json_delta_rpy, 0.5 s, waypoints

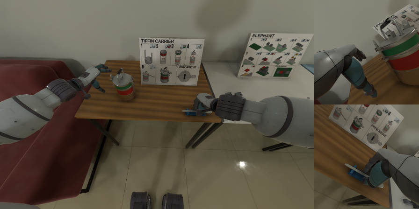R 580 -221 32, 5 0 -100, 100 4 5, 20, tips 22 38 154, 30 78 155, 6 78 155. L 745 370 94, 55 -16 -82, -79 22 -58, 119, tips 22 14 151, 29 -128 154, 5 -130 155. Base. Head 3 54. Camera 226 4 559, 59 3 -81, 5 -100 0

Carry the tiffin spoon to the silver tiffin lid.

{"right": {"position": {"x": 0.2, "y": -13.5, "z": -0.4}, "thumb": {"thumb_x": -1.0, "thumb_y": -0.1, "thumb_z": 0.0}, "index": {"index_x": 0.0, "index_y": 0.1, "index_z": 0.0}, "middle": {"middle_x": -1.0, "middle_y": -0.1, "middle_z": 0.0}}, "left": {"position": {"x": -0.4, "y": -0.3, "z": 0.1}, "rotation": {"roll": 0.2, "pitch": 0.2, "yaw": 0.1}, "thumb": {"thumb_x": 0.0, "thumb_y": -0.4, "thumb_z": 0.1}, "index": {"index_x": 0.0, "index_y": -1.4, "index_z": -0.5}, "middle": {"middle_x": 0.0, "middle_y": -0.2, "middle_z": 0.0}}, "base": {"forward": 0.9, "left": 0.1, "turn_left": 0.0}, "head": {"pan": -0.6, "tilt": 0.5}}
